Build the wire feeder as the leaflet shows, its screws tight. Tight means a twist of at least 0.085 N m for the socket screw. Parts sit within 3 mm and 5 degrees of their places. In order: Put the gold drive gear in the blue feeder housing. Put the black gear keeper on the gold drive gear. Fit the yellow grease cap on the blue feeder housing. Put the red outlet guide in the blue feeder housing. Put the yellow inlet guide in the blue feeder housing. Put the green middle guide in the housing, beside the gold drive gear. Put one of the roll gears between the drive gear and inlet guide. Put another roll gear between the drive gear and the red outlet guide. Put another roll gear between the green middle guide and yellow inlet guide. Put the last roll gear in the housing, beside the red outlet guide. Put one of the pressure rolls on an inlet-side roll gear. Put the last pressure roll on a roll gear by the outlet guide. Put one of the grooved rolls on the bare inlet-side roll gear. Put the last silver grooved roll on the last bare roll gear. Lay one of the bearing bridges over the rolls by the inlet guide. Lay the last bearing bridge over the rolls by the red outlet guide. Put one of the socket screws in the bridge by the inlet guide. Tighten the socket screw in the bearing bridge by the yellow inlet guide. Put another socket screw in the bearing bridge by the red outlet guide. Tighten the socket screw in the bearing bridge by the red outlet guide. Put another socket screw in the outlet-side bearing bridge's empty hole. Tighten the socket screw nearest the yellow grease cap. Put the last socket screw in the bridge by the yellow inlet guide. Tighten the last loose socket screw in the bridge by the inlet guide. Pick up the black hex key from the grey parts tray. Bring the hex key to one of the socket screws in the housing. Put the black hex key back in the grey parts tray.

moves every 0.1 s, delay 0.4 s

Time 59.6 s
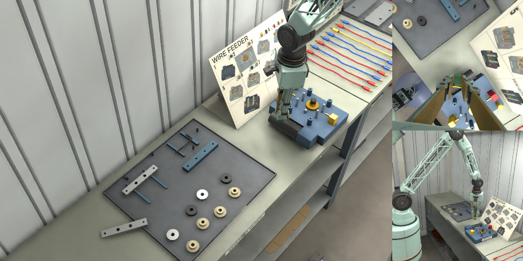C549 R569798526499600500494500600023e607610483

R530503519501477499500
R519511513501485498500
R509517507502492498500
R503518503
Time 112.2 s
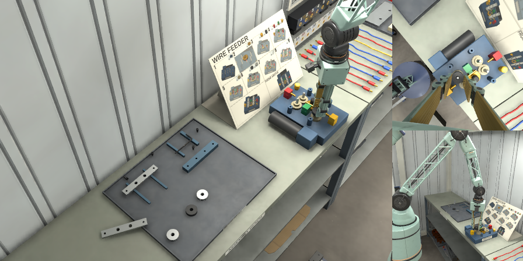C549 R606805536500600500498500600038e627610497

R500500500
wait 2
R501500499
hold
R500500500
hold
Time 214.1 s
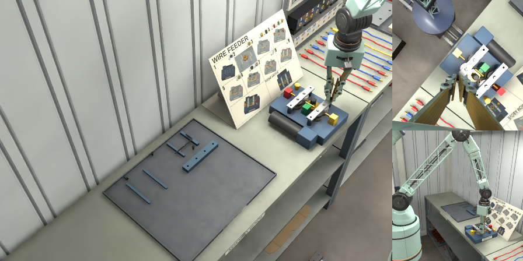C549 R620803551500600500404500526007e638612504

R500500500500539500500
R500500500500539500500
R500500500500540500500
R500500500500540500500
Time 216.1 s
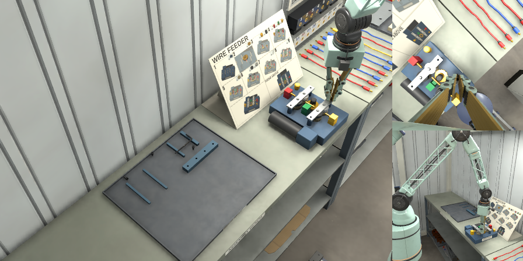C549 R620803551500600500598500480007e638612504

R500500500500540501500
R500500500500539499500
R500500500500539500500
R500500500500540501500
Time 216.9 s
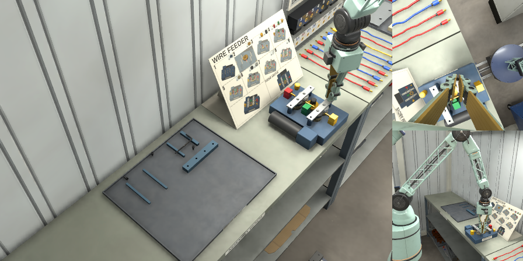C549 R620803551501600500516500401007e637612504

R500500500500540501500
R500500500501535499510
R500500500500519498507
R500500500500505500500
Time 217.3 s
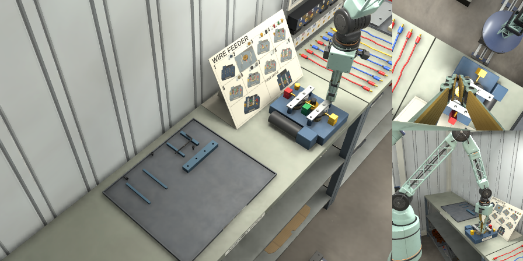C549 R620803551501600500456500410007e637612504

hold
hold
hold
hold
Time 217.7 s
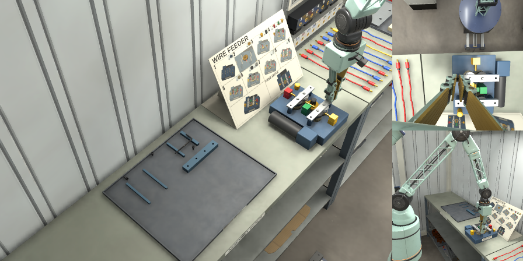C549 R620803551500600500419500441009e638612504

hold
R500500500500483500500
R500500500500466500500
R500500500500461500500
R500500500500461500500
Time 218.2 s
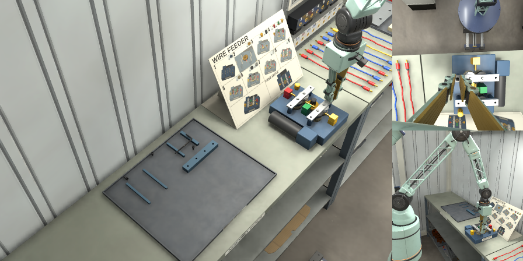C549 R620803551500600500419500441015e638612504

R500500500500461500500
R500500500500461500500
R500500500500461500500
R500500500500461500500
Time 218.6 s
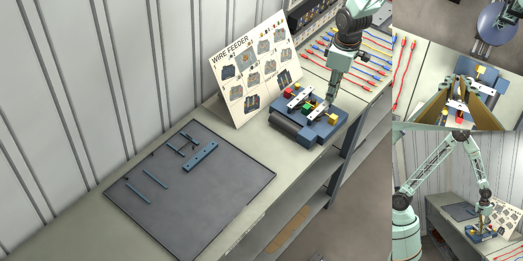C549 R620803551500600500456500410015e638612504

R500500500500461499500
R500500500500461499500
R500500500500461500500
R500500500500461500500
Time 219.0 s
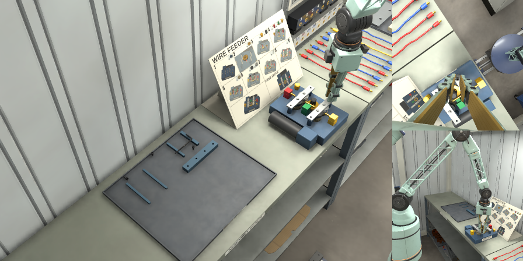C549 R620803551500600500515500401015e638612504

R500500500500461500500
R500500500500461500500
R500500500500461500500
R500500500500461500500
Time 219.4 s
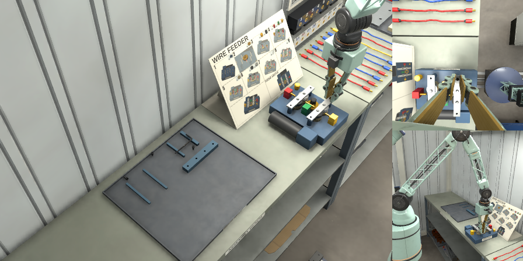C549 R620803551500600500569500427015e638612504

R500500500500461500500
R500500500500462500500
R500500500500462500500
R500500500500461500500
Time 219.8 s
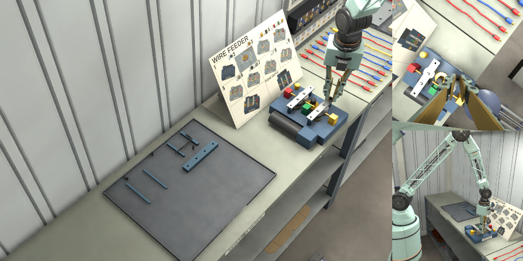C549 R620803551500600500598500480015e638612504

R500500500500461500500
R500500500500461500500
R500500500500461500500
R500500500500461500500
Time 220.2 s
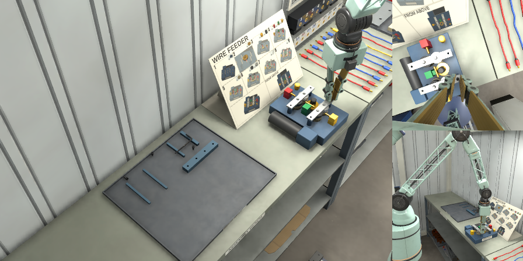C549 R620803551500600500592500539015e638612504

R500500500500461500500
R500500501500461500500
R500500500500461500500
R500500500500461500500
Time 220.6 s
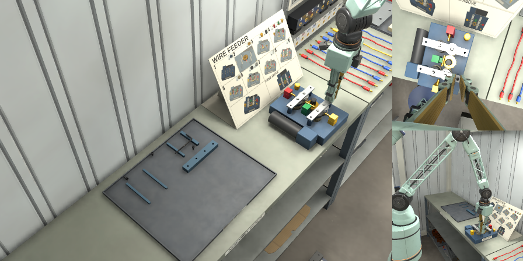C549 R620803551500600500554500584015e638612504

R500500500500461500500
R500500500500461500500
R500500500501461500500
R500500500501461500500
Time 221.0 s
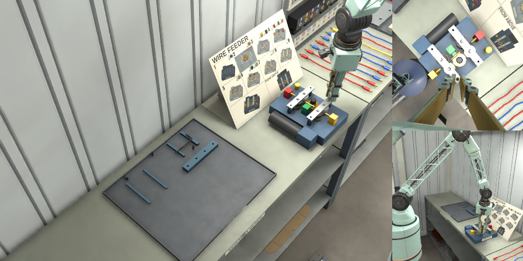C549 R620803551500600500496500600015e638612504

R500500500500461500500
R500500500500462500500
R500500500500462500500
R500500500500467500485
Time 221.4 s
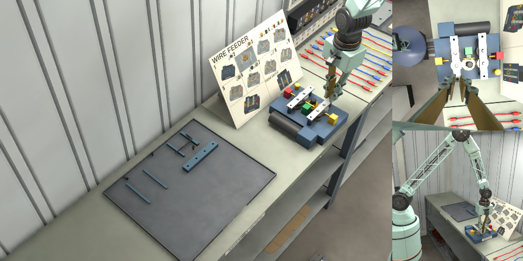C549 R620803551500600500439500580015e638612504

R500500500500482500500
hold
hold
hold
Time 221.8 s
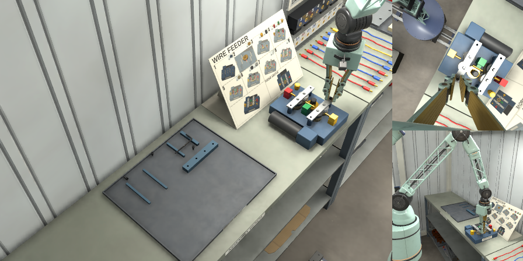C549 R620803551500600500405500533015e638612504

hold
hold
hold
R500500500500517500500
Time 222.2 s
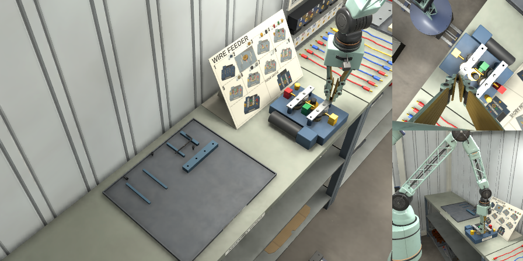C549 R620803551500600500403500523007e638612504

R500500500500534500500
R500500500500539500500
R500500500500538500500
R500500500500538500500
R500500500500539500500
R500500500500539500500
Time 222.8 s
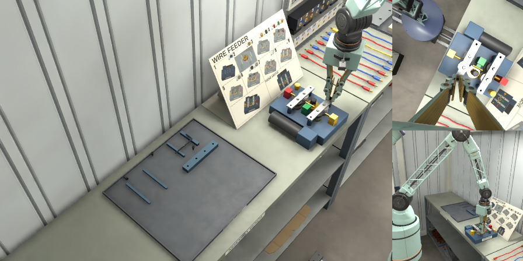C549 R620803551500600500412500548007e638612504

R500499500500539500500
R500499500500539500500
R500499500500538500500
R500499500500538500500
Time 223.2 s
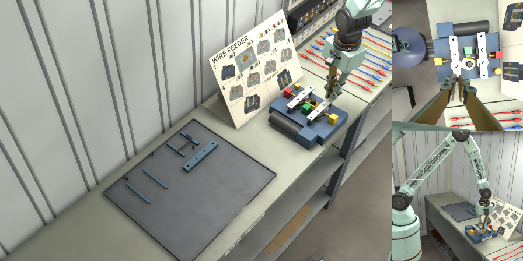C549 R620803551500600500455500589007e638612504

R500499500500539500500
R500499500500539500500
R500499500500538500500
R500499500500539500500
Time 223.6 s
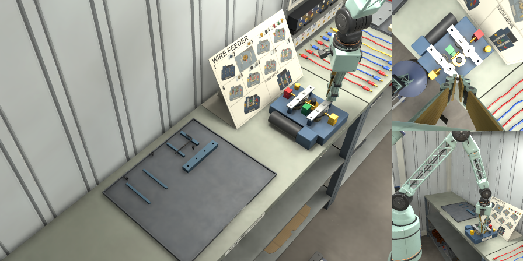C549 R620804551500600500513500599007e638612504

R500499500500539501500
R500499501500539501500
R500499501500539500500
R500499500500538499500
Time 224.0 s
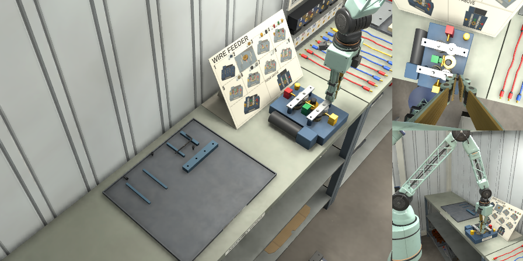C549 R620804551500600500567500574007e638612504

R500499500500538500500
R500499500500539501500
R500499501500539501500
R500499500500539499500
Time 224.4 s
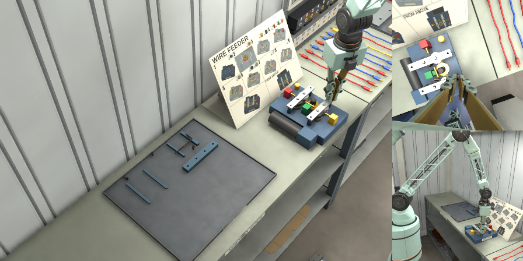C549 R620804551499600500595501530007e638612504

R500499500500539499500
R500499500501540500500
R500499500501540501500
R500498500500540501500
